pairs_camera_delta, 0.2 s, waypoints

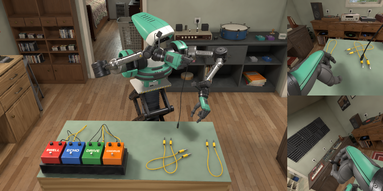R 244 -188 1202, 90 -1 44, 39 47 -79, 0, tips 17 35 106, 19 56 108, 7 45 62, -10 43 56, -22 41 51. L 317 139 1439, -50 83 25, -39 -48 79, 32, tips 15 -14 125, 16 -79 126, 6 -44 75, -10 -40 66, -21 -39 60. Base. Camera 992, -3 -85 -53

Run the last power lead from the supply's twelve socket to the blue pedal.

R: position x=+0 y=+1 z=+0 thumb thumb_x=+1 thumb_y=+7 thumb_z=-3 index index_x=+1 index_y=-6 index_z=-3 middle middle_x=+0 middle_y=-1 middle_z=+1 ring ring_x=+0 ring_y=+0 ring_z=+0 little little_x=+1 little_y=+0 little_z=+0 | L: grip=+1 thumb thumb_x=+0 thumb_y=+0 thumb_z=+0 index index_x=+0 index_y=+0 index_z=+0 middle middle_x=+0 middle_y=+0 middle_z=+0 ring ring_x=+0 ring_y=+0 ring_z=+0 little little_x=+1 little_y=+0 little_z=+0
